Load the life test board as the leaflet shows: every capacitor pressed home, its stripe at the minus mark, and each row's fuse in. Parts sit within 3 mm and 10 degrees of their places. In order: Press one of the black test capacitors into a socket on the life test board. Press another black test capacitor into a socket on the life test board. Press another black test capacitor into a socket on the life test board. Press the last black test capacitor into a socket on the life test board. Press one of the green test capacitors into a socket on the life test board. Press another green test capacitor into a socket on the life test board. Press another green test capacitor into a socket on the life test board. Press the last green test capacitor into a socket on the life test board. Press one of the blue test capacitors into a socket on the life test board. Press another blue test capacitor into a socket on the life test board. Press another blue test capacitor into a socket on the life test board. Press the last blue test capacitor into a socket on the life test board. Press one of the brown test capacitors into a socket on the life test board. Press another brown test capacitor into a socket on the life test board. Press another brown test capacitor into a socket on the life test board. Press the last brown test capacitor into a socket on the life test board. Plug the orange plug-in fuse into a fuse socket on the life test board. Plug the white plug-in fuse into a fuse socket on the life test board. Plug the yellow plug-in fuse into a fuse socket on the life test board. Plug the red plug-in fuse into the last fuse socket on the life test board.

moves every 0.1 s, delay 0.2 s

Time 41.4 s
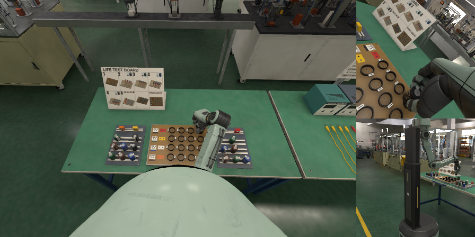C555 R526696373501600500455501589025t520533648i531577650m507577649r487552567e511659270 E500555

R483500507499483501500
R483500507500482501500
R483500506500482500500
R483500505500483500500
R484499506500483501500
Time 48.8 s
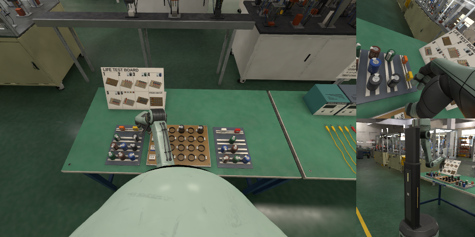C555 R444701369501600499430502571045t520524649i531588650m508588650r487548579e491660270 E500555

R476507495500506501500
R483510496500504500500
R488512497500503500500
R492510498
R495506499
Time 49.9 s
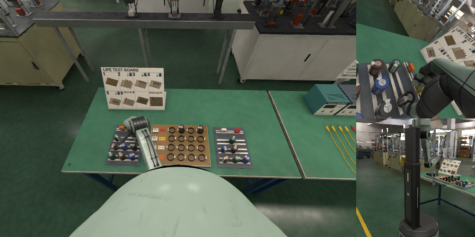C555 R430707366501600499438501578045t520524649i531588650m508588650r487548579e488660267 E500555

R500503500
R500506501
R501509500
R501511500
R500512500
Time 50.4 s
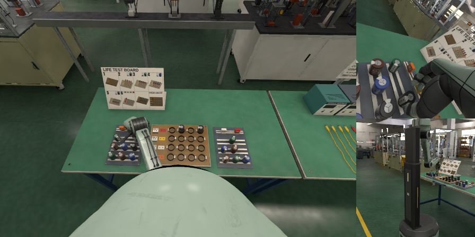C555 R430709366501600499438501579045t520524649i531588650m508588650r487548579e488660267 E500555

R500511500
R500508500
R500506500
R500505500
R500503500
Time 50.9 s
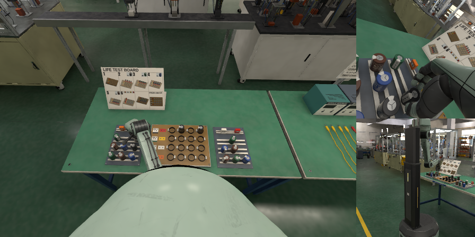C555 R431715366501600499438501579045t520524649i531588650m508588650r487548579e488660267 E500555

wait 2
Rt500502500i500498500m500498500
R500500500t500505500i500495500m500495500
Ri500495500m500495500
Rt499504500i500494500m500495500
Rt499504500i500494500m500495500
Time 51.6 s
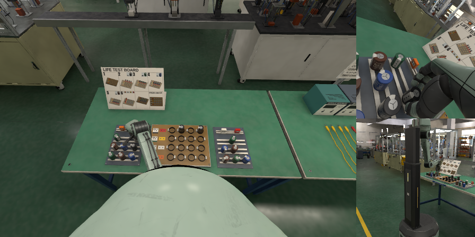C555 R431716366501600499438501579039t520527649i531585650m508585650r487548579e488660267 E500555

Ri500494500m500495500
Rt500504500i500494500m500495500
Rt500499500i500499500m500494500
Rt501507499i499496499m500497499
Rt502519495i498491497m500493496r500500497
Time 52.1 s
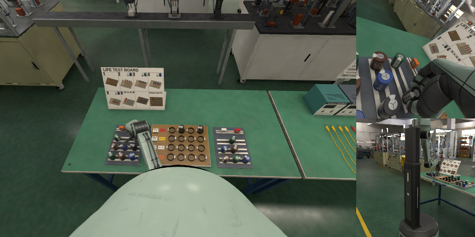C555 R431716366501600499438501579029t519530649i531578651m508578651r487548579e488660267 E500555

Rt502524494i498489497m500492496r500500496
Rt502522494
Rt502522494i499488497m499490497r500500497
Rr500500497
Rm499490496r500500497
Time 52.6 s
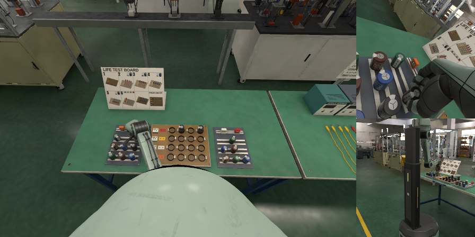C555 R431716366501600499438501579027t519532649i531578650m508578650r487548575e488660267 E500555

Rr500501497
Rr500501497
hold
R500496500r500501497
R500491500
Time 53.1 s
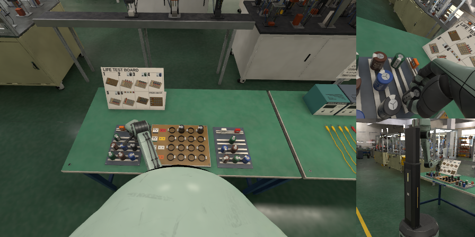C555 R431716366501600499438501579026t519532649i531577650m507577650r487549570e488660267 E500555

R500483500
R501476500r499502499
R504469501500502500500t502524493i498488496
R508467502500506500500t502527492i497486496m500489496
R514473504500511500500t503529491i497485495m500487495
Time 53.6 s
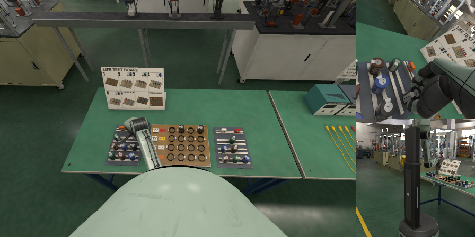C555 R432705366501600499439501580026t519532649i531577650m507577650r486552568e488660267 E500555

R521481505500515500500t503531490i497484495
R524490506500517500500
R524497506500518500500
R524500506500518499500
R524500506500518499500
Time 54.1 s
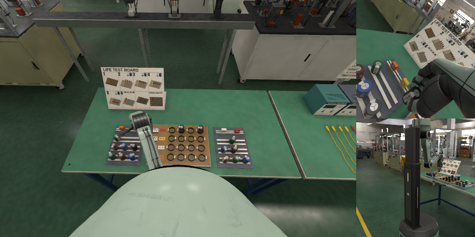C555 R442696369499600499464500593026t519532649i531577650m508577650r486552568e490661265 E500555

R523499507500517500500
R524500507500517500500
R525500507500518499500
R524499506500518499500
R523499506500518499500
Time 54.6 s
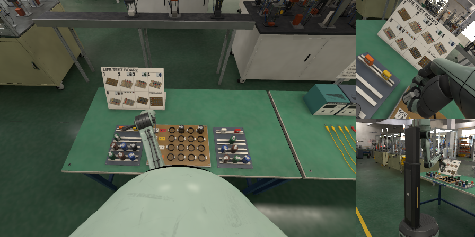C555 R456696373499600499498501600026t519532649i531577650m508577650r486552568e491661264 E500555

R524500507500517499500
R524500507500517499500
R524500506500518500500
R524500507500518500500
R524500507500517499500
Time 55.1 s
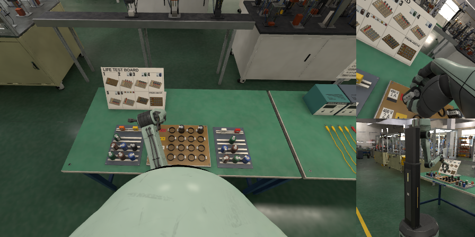C555 R470696377499600500532501595026t519532649i531577650m508577650r486552568e491661267 E500555

R524499507500517499500
R523500506500517499500
R521504505500516499500
R519508505500515500500
R515514504500512500500
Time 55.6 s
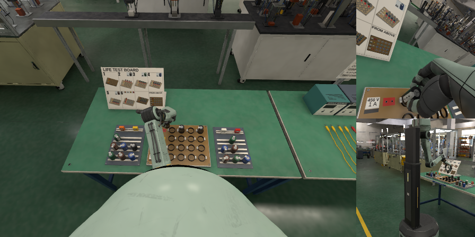C555 R483697380499600500561501579026t519532649i531577650m508577650r486552568e491659272 E500555

R511519503500508499500
R506520501500504499500
R501517500
R500513500500500500500
R500508500t503527491i498485495m500488495
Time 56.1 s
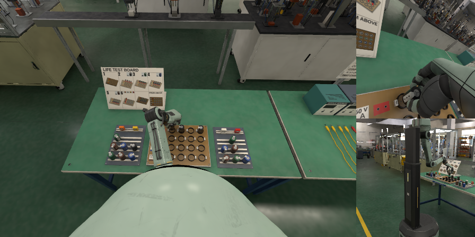C555 R488706381499600499571501570026t519532649i531577650m508577650r486552568e491659274 E500555

R500504500t503521494i498488496m500491496
hold
hold
Rm500491497
hold
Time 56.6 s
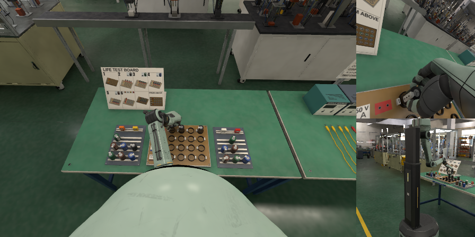C555 R488709382499600499571501570026t519532649i531577650m508577650r486552568e491659274 E500555

R501501501500502500500
R501503501500503500500
R500504501
R500505500
R500505500t502523493i498487496m500490496
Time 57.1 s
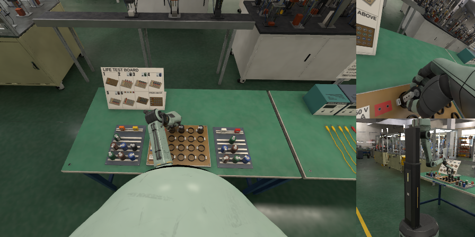C555 R488710382499600499573501568026t519532649i531578650m508577650r486552568e491658274 E500555

R500504500t502526492i498485496m500488496
R500504500t503529491i498484495m499487495
R500505500t503530490i498483495
R500507500i497483494
R501508500
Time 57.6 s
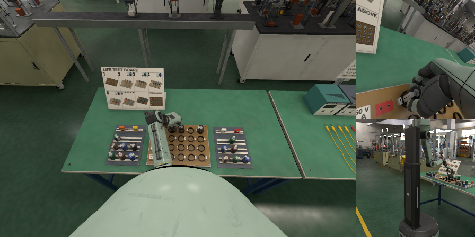C555 R488712382499600500573501568026t519533649i531577650m507577650r486552568e491658274 E500555

R501509499
R501510499
R501511499
R500501501500500500500
R500500500
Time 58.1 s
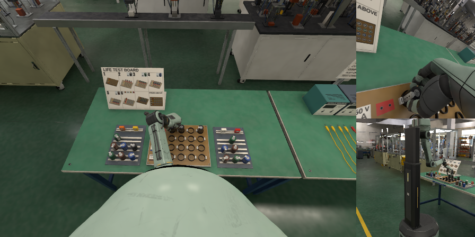C555 R488714383499600500573501568025t519532648i531577650m507577649r486552568e491658275 E500555

hold
hold
hold
hold
Rt503528491i498486495m500489495
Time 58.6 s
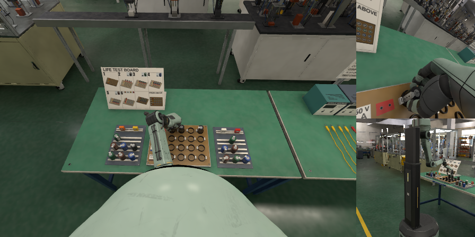C555 R488714382499600500573501568025t519532649i531577650m507577650r486552568e491659274 E500555

R501501500t501513497i499494498m500495498
Rt500499500i500501500m500500501
Rm500501500
hold
Rt500500499i500501500m500501500
Rt500499500i500502500m500502500
Rt500496500i500507500m500507500r500499502
Rt501493500i500509500m500509500r500498506
Rt501495500i500506500m501507500r500499506
Rt501499500m501503500r500499507
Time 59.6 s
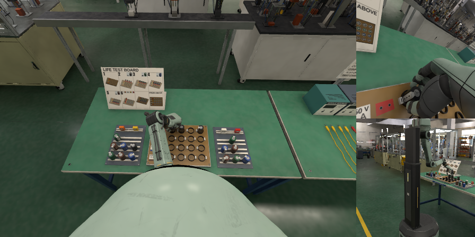C555 R489714382499600500573501568037t519527649i531583650m507583650r486551569e491659274 E500555

Rr501499506
Rr501498505
hold
hold
R500496500t500499500i500501500m500501500
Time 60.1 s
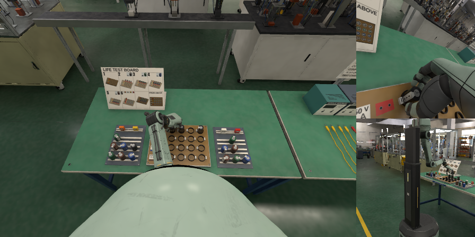C555 R489714382499600500573501568044t520525649i531587650m508587650r487549579e491659274 E500555

R500491500
R499484500
R497479499
R490477494
R480479488499498500500
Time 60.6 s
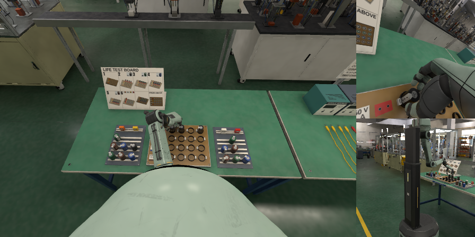C555 R488708382499600500573501568045t520524649i531588650m508588650r487548579e491658274 E500555

R469487483499497500500
R461496479499497500500
R458501477499496500500
R457501478500496500500
R458501478500496500500
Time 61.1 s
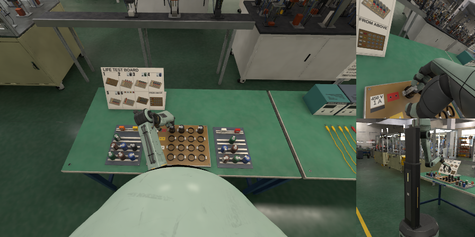C555 R473701373499600499570501571045t520524649i531588650m508588650r487548579e487660269 E500555

R458502477499496500500
R458501477499496501500
R459500478499497501500
R463500479499497501500
R467501482499497501500
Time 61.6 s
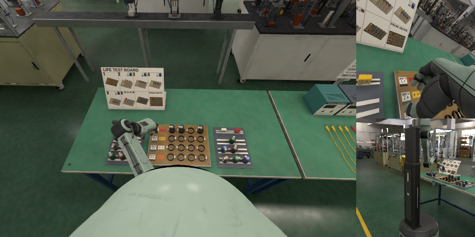C555 R450701361500600500564500576045t520524649i531588650m508588650r487548579e482660265 E500555

R473504485499497500500
R478507488
R483509492500498501500
R488511495
R492509496
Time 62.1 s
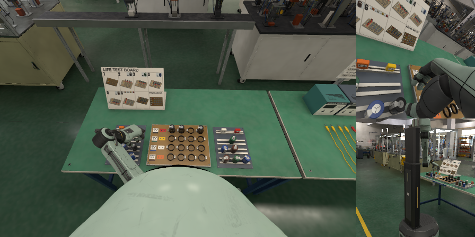C555 R434704352500600499561500579045t520524649i531588650m508588650r487548579e478659264 E500555

R495506498
R498502499
hold
R500500500
hold
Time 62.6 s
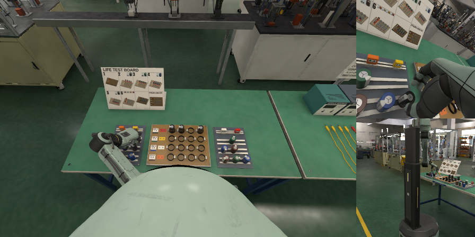C555 R430707350499600499560501580045t520524649i531588650m508588650r487548579e477659263 E500555

hold
R501503501
R502507501
R502510500
R501511500
R501512499
R500512499
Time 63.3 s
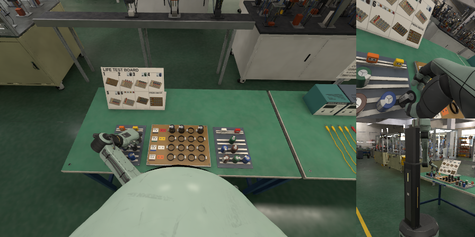C555 R431710351499600499560501580045t520524649i531588650m508588650r487548579e478659263 E500555

R500510499
R500508500
R500505500
R501503501
hold
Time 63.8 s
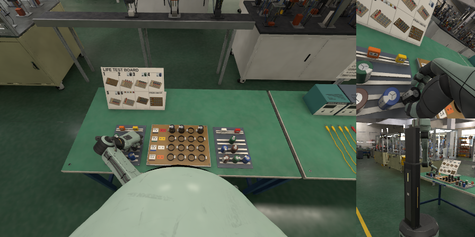C555 R431716350499600499560501580045t520524649i531588650m508588650r487548579e478660263 E500555

hold
Rt500502500i500498500m500498500
Rt500505500i500494500m500495500
Rm500495500
Rt500504500i500494500m500495500
Rt500504500i500494500m500495500
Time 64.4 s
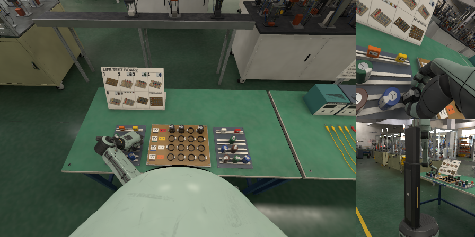C555 R431717351499600499560501580037t520528649i531583650m508584650r487548579e478660263 E500555

Ri500494500m500495500
Rt500504500i500494500m500495500
Rt500499500i499500500m500495500
Rm500495500
Rt500508499i499494499m500498499
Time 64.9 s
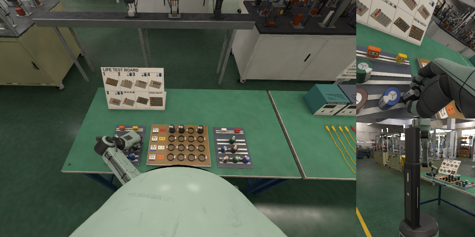C555 R431716351499600499560501580029t519530649i532578651m508578650r487548579e478660263 E500555

Rt501520495i499488497m500494497r500500497
Rt501522495r500500496
Rt503522494i498489496m499492496
Rt503522494i498488496m499491496r500500497
R500496500t504522494r500500497
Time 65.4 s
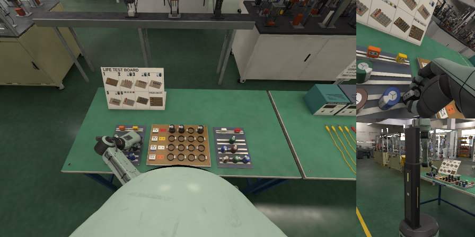C555 R431716351499600499560501580027t518531649i531577650m508577650r487548576e478660263 E500555

R499490500r500500497
R500483499r500501497
R501476500t504523494r500501497
R504469501
R508465504500499500500t504525493i498486496m500490496r500501497
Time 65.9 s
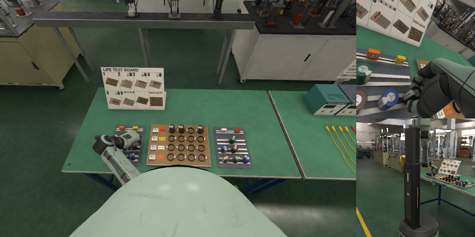C555 R431711350499600500560501580026t519531649i531577650m508576649r487549571e478660263 E500555

R519471508t504528491i498485495m500488495
R531479511499498499500t504531490i497483495m499487495r499501498
R539489512499497499500r499502499
R543497513500498500500t505530490i497483494
R544500514501498500500
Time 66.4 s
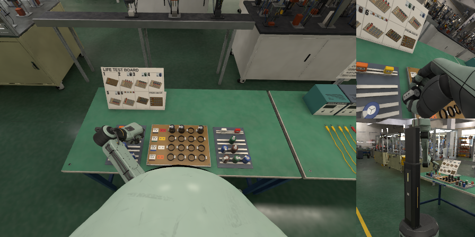C555 R442696354499600499558501582026t519532648i531577650m508576649r486551568e483660263 E500555

R543500515501497500500
R542501516
R542502516500498499500
R543501515500497499500
R545500514501498499500
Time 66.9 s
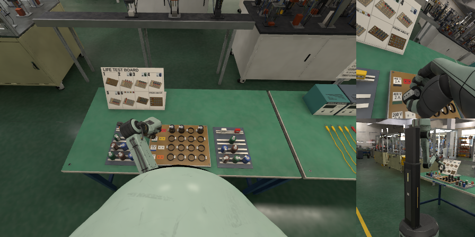C555 R466696363499600499554502584025t519532648i531577650m507576650r486552567e491662260 E500555

R545499514501498500500
R545499514501498500500
R544500515501498499500
R543500516500497499500
R543500516
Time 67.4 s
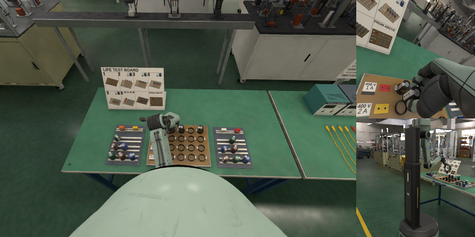C555 R491696371499600499550502587025t519532648i531577650m507576650r486552567e496662262 E500555

R542500515501498500500
R538503513501498500500
R533507511501498499500
R523514507
R514521503
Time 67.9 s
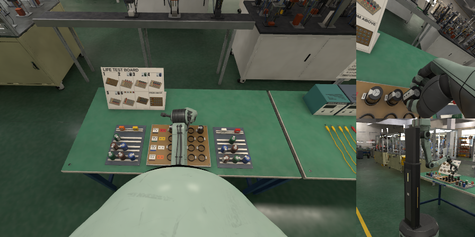C555 R513698379499600499546502589025t519532648i531577650m507576649r486552567e500661267 E500555

R506522501
R501519500
R500514499
R500508499
R500504500
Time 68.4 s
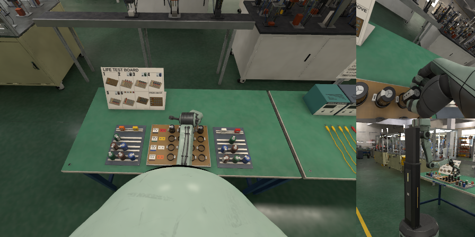C555 R519708381499600499545501589025t519532648i531577650m507576649r486552567e501661267 E500555

hold
hold
hold
R500500500500501500500
R501501501500504500500
R502503502500504500500
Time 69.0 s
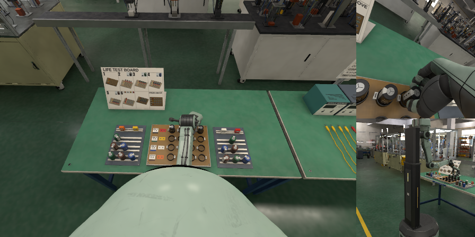C555 R519710381500600499545501589025t519532648i531577650m507576649r486552567e501661266 E500555

R501504501500502500500
R500505500
R500505500
R500505500t504530490i497482494m500488495
R500505500
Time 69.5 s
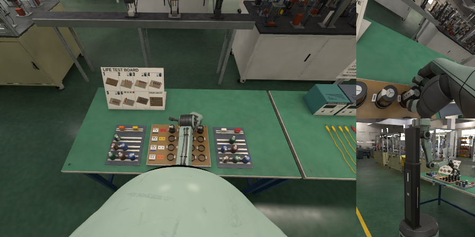C555 R520712381500600499549501587025t520532648i531577650m507576649r486552567e501661267 E500555

R500506500
R500507500
R500509500
R500511500
R500511500
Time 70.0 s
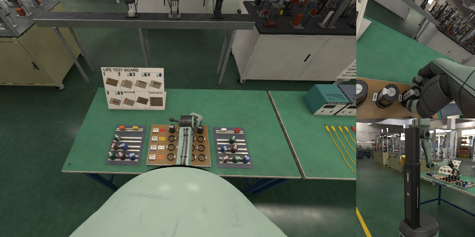C555 R520714382500600500549501587025t520532648i531577650m507576649r486552567e501661268 E500555

R500511500
R500501500
R500500501t503531490i498484495m500488495
hold
hold
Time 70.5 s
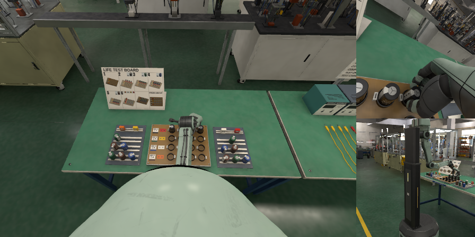C555 R520714382499600499549501587025t520531648i531576650m507575649r486552567e501661267 E500555

hold
hold
R500501500t501516496i499492497m500494497
Rt500501500i500501500m500500501
Rt500499500m500501500
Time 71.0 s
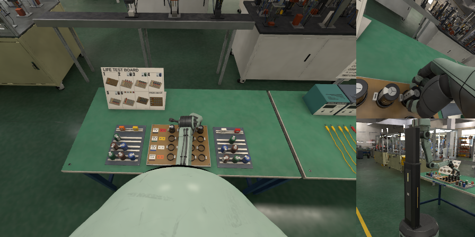C555 R520714382500600499549501587025t519531648i531576650m508575649r486552567e501661267 E500555

hold
Rt500500499i500501500m500501500
Rt500499500m500501500
Rt500496500i500505500m500505500r500500501
Rt500493500i499509500m500511500r500498505
Rt500495500r500499506
Rt500499500m500505500r500499506
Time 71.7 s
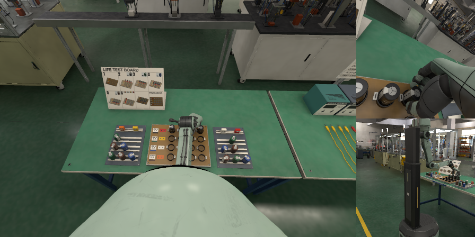C555 R520714382500600499549501587038t519525649i531583650m508582650r486551569e501661267 E500555

Rt500502500r501499506
Rr501498505
Rr500498504
hold
hold
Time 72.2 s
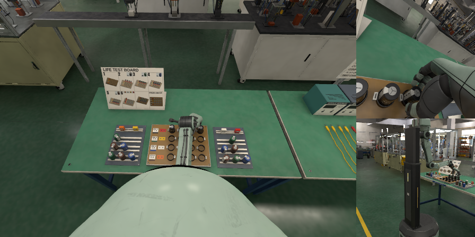C555 R520714382500600499549501587044t519525648i531588650m508587650r486548579e501661267 E500555

R500498500r500500501
R500491500e500491500
R500483500e500482500
R500478500e500478500
R500478499e500479500
R500481500e500480500
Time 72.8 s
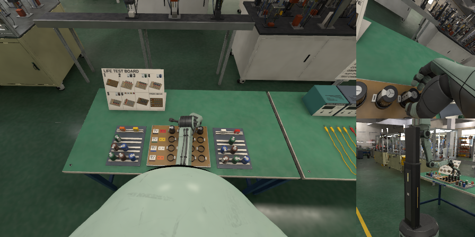C555 R520714382500600499549501587044t519525648i531588650m508587650r486548580e501660267 E500555

R500488500e500484500
hold
hold
hold
hold
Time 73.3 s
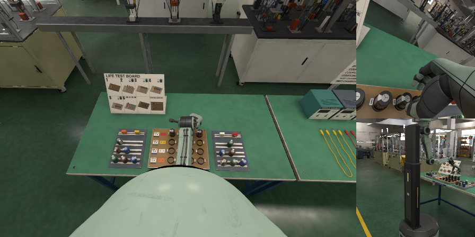C555 R520715382500600499549501587044t519525648i531588650m508587650r486548580e501661267 E500555

hold
R496499499500499500500t500499500m501501500
R491499497500498500500
R485499495500495500500
R480500492500493500500
